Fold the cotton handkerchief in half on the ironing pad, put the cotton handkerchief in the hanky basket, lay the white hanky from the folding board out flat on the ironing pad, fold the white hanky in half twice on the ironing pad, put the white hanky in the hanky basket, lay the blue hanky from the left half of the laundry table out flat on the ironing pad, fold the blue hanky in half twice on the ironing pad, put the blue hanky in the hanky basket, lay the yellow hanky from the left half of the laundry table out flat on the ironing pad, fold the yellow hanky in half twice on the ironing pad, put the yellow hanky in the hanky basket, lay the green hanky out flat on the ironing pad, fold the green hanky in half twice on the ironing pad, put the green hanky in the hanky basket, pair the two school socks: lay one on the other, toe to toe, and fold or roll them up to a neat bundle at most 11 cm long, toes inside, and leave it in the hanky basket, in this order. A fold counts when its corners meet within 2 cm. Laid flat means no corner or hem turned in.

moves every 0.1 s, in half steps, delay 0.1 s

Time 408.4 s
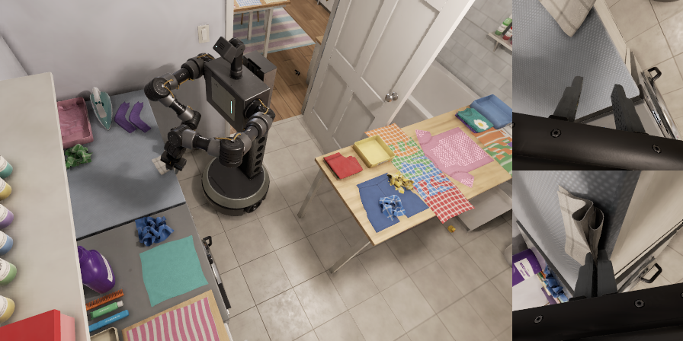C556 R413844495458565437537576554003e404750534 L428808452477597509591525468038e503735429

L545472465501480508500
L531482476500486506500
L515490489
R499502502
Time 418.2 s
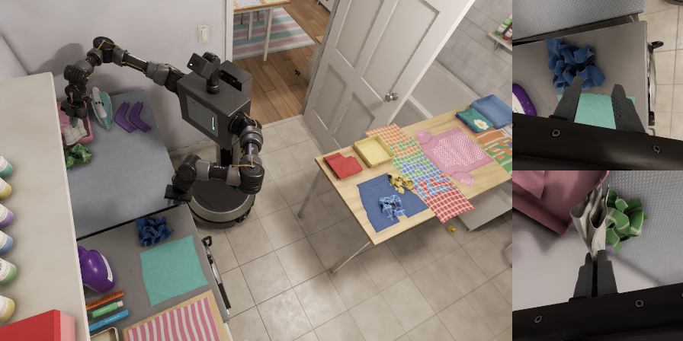C556 R288802513465590474590525466003e330739589 L438802402469595499595531502038e520735399

R442506566500538503500
R442506566501540502500
R445506566501540502500
R443506567501538502500
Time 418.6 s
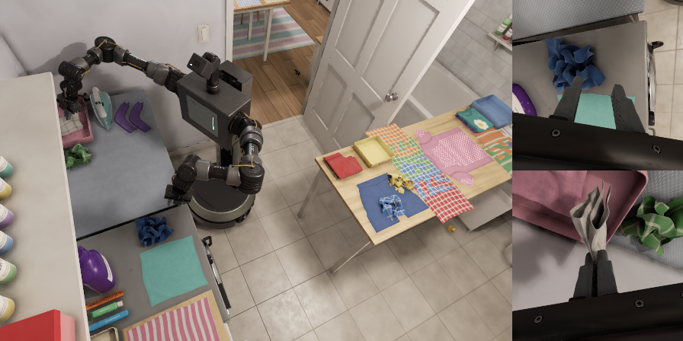C556 R276803527459590485577526442003e330741591 L438802402469595499595531502038e520735399

R444510574501536502500
R442512581501532502500e501510514
R445516586500526503500e503510523
R448516586500522503500
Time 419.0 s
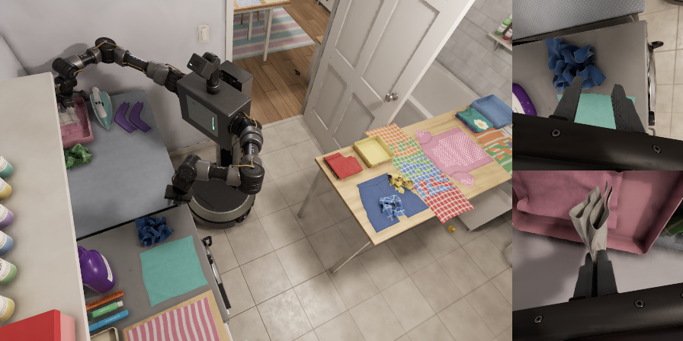C556 R266805541456590495563527427003e330742593 L438802402469595499595531502038e520735399

R451518587501518502500
R452518588501516502500
R452520588501516502500
R452520585501516502500
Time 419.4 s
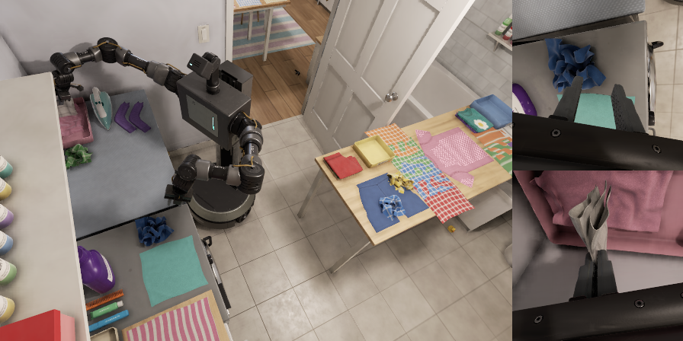C556 R255809559455589501552527419003e331746598 L438802402469595499595531502038e520735399

R456518580501514502500
R461516571501512502500
R471512553500510500500
R480508536500508500500
